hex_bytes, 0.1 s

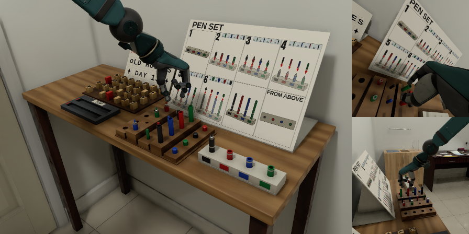R -24 343 743, 0 100 -1, 91 0 42, 16, tips 15 25 124, 16 68 126, 6 43 74. Camera 1257, -3 48 87, 100 7 0

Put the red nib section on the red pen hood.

8C37FE8188047FE7A8D7A800800800800800800800800800
